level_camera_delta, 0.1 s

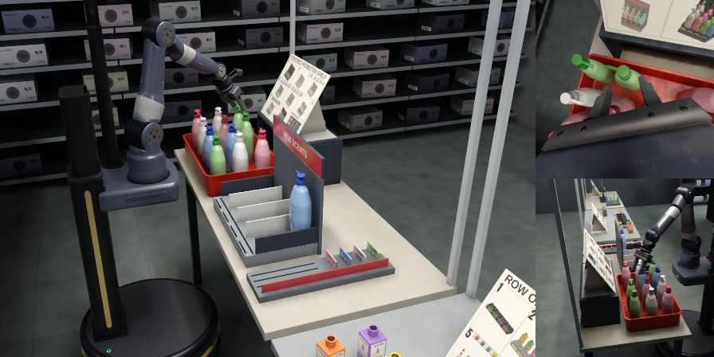R -133 741 2312, 38 82 43, 76 -1 -65, 50. Base. Camera 1799, 0 43 90, 100 1 0

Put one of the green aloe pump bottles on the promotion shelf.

R502505502500499500500 B500500500
